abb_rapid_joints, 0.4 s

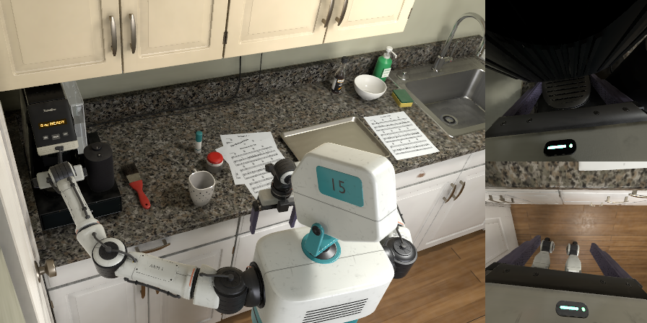R joints 92 18 -82 107 -85 98 -90, 372 -21 64, 0 0 -100, 0 -100 0, 128. L joints 88 63 -77 48 88 -56 -10, 659 632 111, 66 9 -74, 13 -99 0, 123. Torso joints 356. Base. Camera -609 543 1402, 67 -29 -69, -28 -95 12
T_ROB_R: MoveAbsJ [92.3,17.9,-82.1,107.2,-85.3,97.6,-90.2], vmax, fine, tool0;
T_ROB_R: g_MoveTo 128.0;
T_ROB_L: MoveAbsJ [88.0,63.4,-76.9,48.4,88.2,-56.2,-9.6], vmax, fine, tool0;
T_ROB_L: g_MoveTo 122.7;
Set_torso [356.3];
Set_base [0.0,0.0,0.0];

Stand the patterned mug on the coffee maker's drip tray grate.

T_ROB_L: MoveAbsJ [88.1,70.0,-76.7,59.3,86.4,-57.5,-4.3], vmax, fine, tool0;
Set_base [0.2,0.0,0.0];
